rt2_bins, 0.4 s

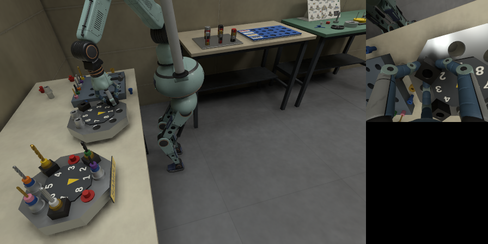R 247 383 946, -12 -12 -99, 58 80 -16, 37, tips 0 -23 144, 25 13 145, -25 13 145. Base. Camera -53 1188 1437, -3 -77 -63, -100 8 -5

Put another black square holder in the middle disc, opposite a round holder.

0 131 115 164 131 127 143 167 128 113 132 150 139 136 107 138 136 128 128 128
